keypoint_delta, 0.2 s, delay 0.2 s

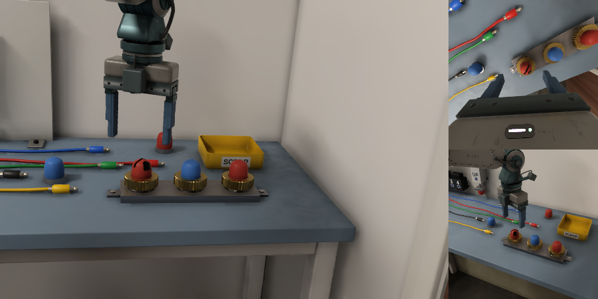R -119 265 820, 0 100 0, 98 0 -19, 84. Camera 375, 3 33 95, 100 -9 0

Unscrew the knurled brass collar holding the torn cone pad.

R507548495509501499492501501
